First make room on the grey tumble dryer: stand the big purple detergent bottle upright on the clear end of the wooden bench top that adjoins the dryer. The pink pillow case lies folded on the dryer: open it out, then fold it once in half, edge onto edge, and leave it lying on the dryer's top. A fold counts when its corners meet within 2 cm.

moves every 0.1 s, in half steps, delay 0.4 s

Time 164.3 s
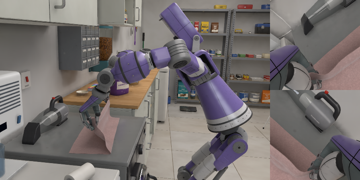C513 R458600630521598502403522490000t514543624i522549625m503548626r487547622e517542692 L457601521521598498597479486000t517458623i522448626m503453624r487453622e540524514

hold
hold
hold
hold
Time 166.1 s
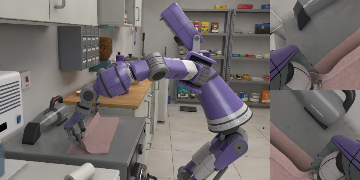C513 R442620630526597502404526490000t514543623i522549625m503548626r487547622e514556676 L441620522527596497595473486000t517457623i522448626m503453624r487453622e519539526

hold
R496502501501508496500 L496502499500490494500
R494504500501518492500 L492504499500482487500
R492506499499522489500 L489506501499480485500
R491504501501522492500 L490506499499478485500
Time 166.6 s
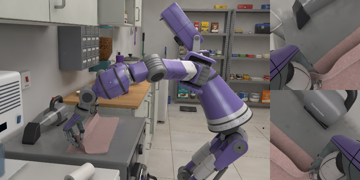C513 R442621630526597502404526490000t514543623i522549625m503548626r487547622e514558674 L440621522527596496595472487000t517457623i522448626m503453624r487453622e518540528

R493504502501520492500 L492504499499478485500
R496504501500516494500e517506413 L492504499499480485500
R501502498501508496500 L496504501499488489500
R502504501
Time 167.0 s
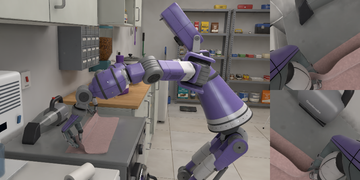C513 R441621630529596500404529498000t514543624i522549625m503548626r487547622e515559667 L440621522533594499594467495000t517457623i522448626m503453624r487453622e514543533

hold
hold
L499500497
R498500499500502500500
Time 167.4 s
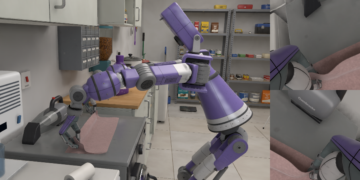C513 R440622630535594496407535510000t514543623i522549625m503548626r487547622e517560653 L438622522544590504589456509000t517457623i522447626m503453624r487453622e508552542

hold
hold
hold
hold
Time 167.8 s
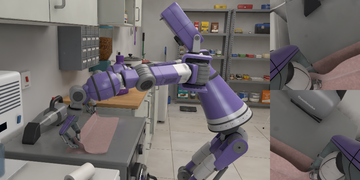C513 R440622630535594496407535511000t514543623i522549625m503548626r487547622e517560653 L438622522544590504589456509000t517457623i522447626m503453624r487453622e507553542

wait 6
Ri496474486e497500509
R497500501499500502500t506532482i497479489m502491494r500503500 L497500501501500503500t503469483i497523489m502507496r500497500
R495500502501496504500t503510494i499498498m501504498r500508500 L494500500501502504500t500490494i499506496m501495499r500493499
R491500501500494506500t501489500i500513501m501516500r500518500 L490498499499504508500t498511501i499491499m500484501r499482500
R489502501501490509500t501482501i500513499m501517500r499517500 L485500499499508510500t498517502i499485500m500485501r500481500
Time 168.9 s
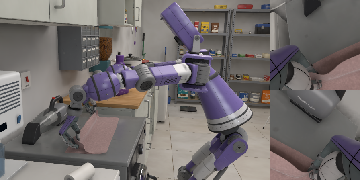C513 R440622630534594496407535511000t514543623i522549625m503548626r487547622e517560653 L438622522544590504589456509000t517457623i522447626m503453624r487453622e507553542

R485502501502488513500t502480502i499518499m502517500r501509499 L480500497500510513500t498521503i499486499m502481502
R482500504501488515500t501489501i499510499m501508500r500506500 L479502499499510515500t499511501i500492499m501491500
R482502502499488515500t500497500i500505500m501503500 L477502498499510515500t500503500i500499499m501496500
R482502502499488515500t500501500m500499500r500503500 L478502497499510515500i500501500
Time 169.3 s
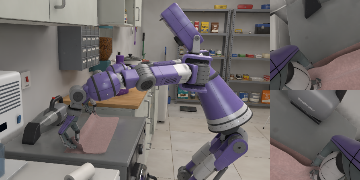C513 R439622631532595497406532509000t513542622i522554626m503554625r487555622e516559658 L437622522541591504591459508000t516457622i522443626m503447624r487445621e508552541

R482502502499490515500e499512521 L477504498500510513500
R482500502499490515500e499510521 L477500500500508513500t500499500
R484496503500492513500 L479496499501506511500
R491480501500496513500 L488480498501502509500
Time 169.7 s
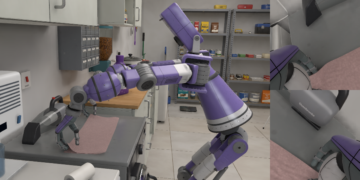C513 R435623631522597500403522501029t515525624i521569625m504569625r487567622e515559664 L432622521532595500595468501029t515475624i521431625m504431625r487432622e508552540

R498464499499498510500 L496464499501500509500e523456457
R508452501499500510500 L510450497500500513500e543428430
R517450500499500510500 L520448498500500517500
R525448500501500511500 L535448497502500518500
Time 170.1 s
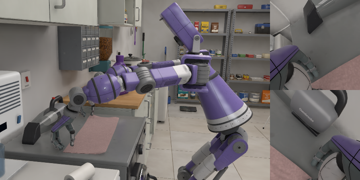C513 R431623632512599501401513493027t515526624i521568625m504568625r488568621e515561668 L427622521523597499597477495027t515474624i521432625m504432625r487432622e508556542

R542448500499500515500 L554448497502500520500
R557448501498500518500 L570448499501500522500
R568454500498500518500 L584456502502500524500
R566466498499500516500 L583466504502502520500e619512427
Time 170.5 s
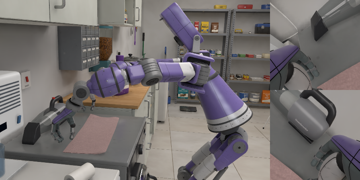C513 R432613632504600501400504493027t515526624i521568625m504568625r488568621e514555679 L428613520514599499599486495027t515474624i521432625m504432625r487432622e516543530

R544480496 L554482504502502511500e580528452
L518494502
hold
L497500501
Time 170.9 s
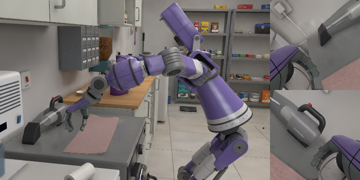C513 R443602632491600500401491493027t515526624i521568625m504568625r488568621e517547694 L441602520497600500600503496027t515474624i521432625m504432625r487432622e537532513

R501500498500500500500 L500498500
hold
hold
L501500498
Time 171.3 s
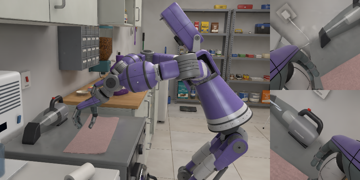C513 R448600632487599500401487493027t515526624i521568625m504568625r488568621e519545698 L448600520491600501600509495027t515474624i521432625m504432625r487432622e548536507

hold
hold
hold
R487528506501504498500 L529484502501502504500t500503500i500498500m500498500r500497500e545550475
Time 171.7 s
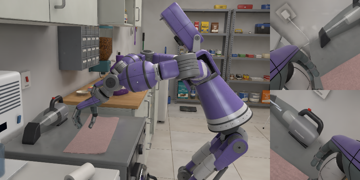C513 R448600631487599500401487493027t515526624i521568625m504568625r488568621e518545697 L448600520492600501600508495027t515474624i521432625m504432625r487432622e547535507

R475556510501508496500 L557468507501506509500t500508500i500492500m500492500r500492500
R473568510501508496500 L569462509502508511500t500514500i500487500m500487500r500487500e578674476
R471570509499508497500 L571460510501508511500i500489500m500489500
R478568507499506497500 L577460503501506511500
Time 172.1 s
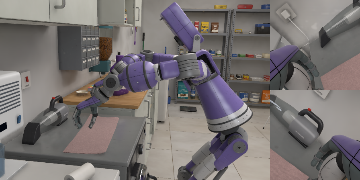C513 R448600631487599500401487493027t515526624i521568625m504568625r488568621e518545697 L448600520492600501600508495027t515474624i521432625m504432625r487432622e548535507

R492558506 L579458504501506511500
R500546500 L582458503501506509500i500499500
R500532500 L577458503501508509500
R500524500 L556470504500506506500
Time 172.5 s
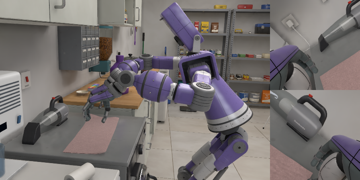C513 R442613634490599501401490499027t515526624i521568625m504568625r488568621e517553693 L461592522484599502598517490050t515486624i521421625m504420625r487420622e563566502

R500516500 L523488502
R500510500
L500502500
Ri500499501
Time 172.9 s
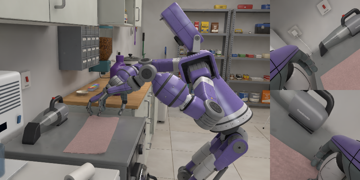C513 R441623634491600501400491500027t515526624i521568625m504568625r488568621e517559691 L476584522476597504596524487055t515488624i521419625m504418625r487418622e573583506

hold
hold
hold
Rt501499501
L497500501
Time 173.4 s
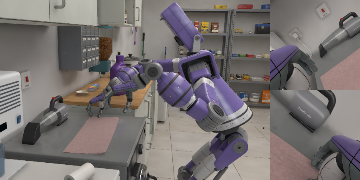C513 R441625634490600501400490500027t515526624i521568625m504568625r488568621e517559691 L481581523474597504595526485055t515488624i521418625m504418625r487418622e575585507

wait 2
R499496502 L498502499
R499480502
R500456500
R504440499
R520430505499498502500t500501500
R538428511501496503500
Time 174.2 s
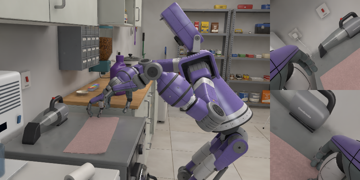C513 R441625634491600501400491500026t515526625i521567626m504568625r488568621e517559691 L481581523474597504595526485055t515488624i521418625m504418625r487418622e574585507

R561434519501496504500
R575444522499496504500
R581446524499494504500
R583446524501494504500
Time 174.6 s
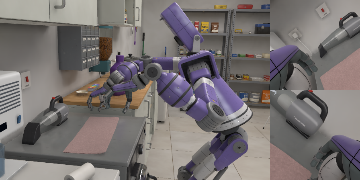C513 R442615634490600501400490500027t515525625i521567626m504568625r488568621e517553694 L480581523474597504595526485055t515488624i521418625m504418625r487418622e574585507

R583448524501494504500
R583448524501494504500
R583446524501494504500
R581450524501494504500
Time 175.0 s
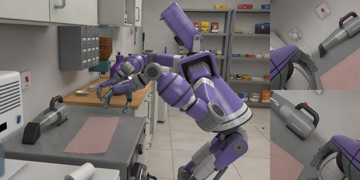C513 R456601638486599500401486497026t516526625i521567626m504568625r488568621e523544707 L480581523474597504595526485055t515488624i521418625m504418625r487418622e575585507

R583448522499494504500
R578452521499494502500
R548468514
R517488506
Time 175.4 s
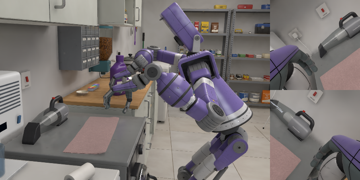C513 R473590643482598499402482492026t516526625i521567626m504568625r488568621e531538719 L480581523474597504595526485055t515488624i521418625m504418625r487418622e575585507

L498500499
R500502500500500500500
hold
hold
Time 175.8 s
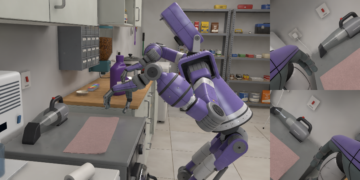C513 R490579648478598498403478488026t516526625i521567626m504568625r488568621e539533727 L480581523474597504595526485055t515488624i521418625m504418625r487418622e575585507

hold
hold
hold
hold
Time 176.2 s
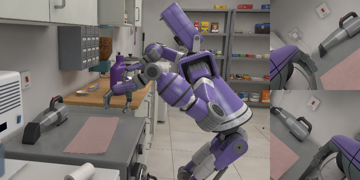C513 R490579648478598498403478488026t516526625i521567626m504568625r488568621e539533727 L480581523474597504595526485055t515488624i521418625m504418625r487418622e574585507

hold
hold
hold
hold
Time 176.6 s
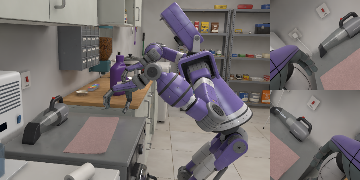C513 R490579648478598498403478488026t516526625i521567626m504568625r488568621e539533727 L480581523474597504595526485055t515488624i521418625m504418625r487418622e574585507

hold
hold
hold
hold
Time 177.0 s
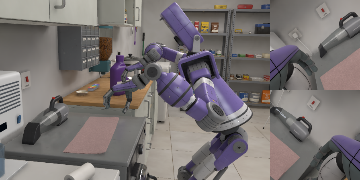C513 R490579648478598498403478488026t516526625i521567626m504568625r488568621e539533727 L480581523474597504595526485055t515488624i521418625m504418625r487418622e574585507

done
